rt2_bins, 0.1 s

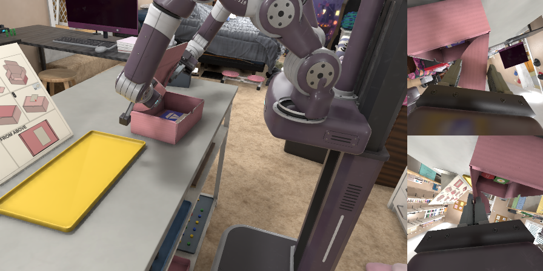R 510 -81 943, 23 86 -45, -89 0 -45, 7. L 497 128 946, 24 -87 -44, 87 -1 49, 60. Base. Camera 127 912 1283, 20 -86 -47, -96 -28 10

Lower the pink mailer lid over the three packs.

0 126 128 126 128 118 128 239 125 128 127 128 118 128 94 128 128 128
